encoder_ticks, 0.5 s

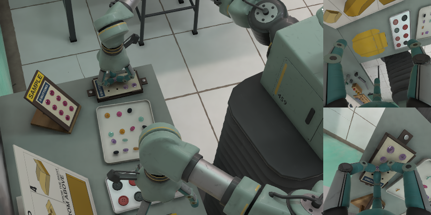R joints 64 75 -67 113 -132 110 102, 398 -425 20, -1 0 -100, 19 98 0, 10, tips 0 -13 132, 12 6 132, -11 6 132. L joints 116 17 -100 80 -102 112 -65, 524 59 241, 0 0 -100, 0 -100 0, 142, tips 0 82 147, 71 -41 147, -71 -41 147. Torso joints 280. Base. Camera 781 456 1331, -29 -46 -84, -88 48 4
2771,2904,1286,3330,541,3297,3207,10,0,-13,132,12,6,132,-11,6,132,3368,2237,908,2963,888,3325,1311,142,0,82,147,71,-41,147,-71,-41,147,280,0,0,2048

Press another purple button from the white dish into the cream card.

2759,2902,1285,3326,540,3282,3213,0,0,-10,131,8,4,129,-7,4,129,3368,2236,907,2961,888,3325,1310,142,0,82,147,71,-41,147,-71,-41,147,280,0,0,2048
